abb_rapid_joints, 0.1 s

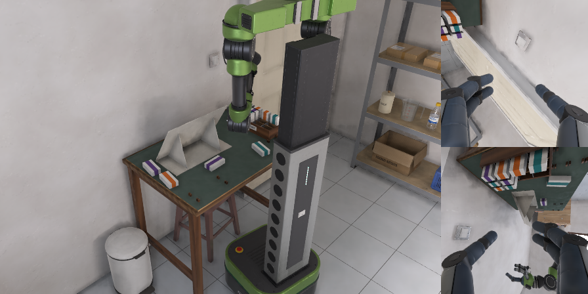R joints 60 10 89 -102 95 -20, 432 -435 1146, 27 84 -47, -96 19 -22, 57, tips 0 -38 146, 12 37 147, -12 37 147. L joints -49 -1 136 -58 -51 -109, 498 -82 1372, 79 -44 -42, 59 35 73, 69, tips 0 43 146, 12 -42 146, -12 -42 147. Torso joints 837. Base. Camera -1218 1221 2168, 68 -48 -55, -57 -82 0
T_ROB_R: MoveAbsJ [60.2,10.2,89.5,-102.0,94.8,-19.8], vmax, fine, tool0;
T_ROB_R: g_MoveTo 57.1;
T_ROB_R: Set_thumb [0.0,-37.5,145.7];
T_ROB_R: Set_index [11.5,36.8,146.6];
T_ROB_R: Set_middle [-11.5,36.7,146.7];
T_ROB_L: MoveAbsJ [-48.9,-1.2,135.6,-58.3,-51.1,-109.4], vmax, fine, tool0;
T_ROB_L: g_MoveTo 68.8;
T_ROB_L: Set_thumb [0.0,43.5,145.7];
T_ROB_L: Set_index [11.5,-42.3,146.4];
T_ROB_L: Set_middle [-11.5,-42.4,146.6];
Set_torso [836.6];
Set_base [0.0,0.0,0.0];

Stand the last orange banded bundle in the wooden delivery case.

T_ROB_R: g_MoveTo 56.9;
T_ROB_R: Set_thumb [0.0,-37.4,145.8];
T_ROB_R: Set_index [11.5,37.1,146.6];
T_ROB_R: Set_middle [-11.5,37.1,146.7];
T_ROB_L: MoveAbsJ [-47.8,-3.4,140.0,-68.7,-56.5,-118.8], vmax, fine, tool0;
T_ROB_L: g_MoveTo 69.3;
T_ROB_L: Set_thumb [0.0,43.2,145.7];
T_ROB_L: Set_index [11.5,-42.7,146.4];
T_ROB_L: Set_middle [-11.5,-42.8,146.6];
Set_base [0.0,-0.1,0.0];
